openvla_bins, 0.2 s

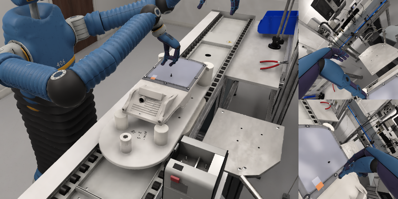R 83 -169 1175, -10 80 60, 99 16 -5, 10, tips 16 22 145, 15 58 142, 6 36 80, -9 32 71. L 274 -375 1052, -1 81 59, -89 -28 37, 116, tips 15 27 139, 23 -111 142, 6 -111 142, -11 -111 137. Camera 860, 0 -81 -59

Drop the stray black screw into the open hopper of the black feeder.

140 131 150 128 128 128 0 129 138 128 129 116 123 128 129 125 128 128 124 128 128 128 128 128 128 255 128 128 128 128 128 128 128 128 128 128 128 128
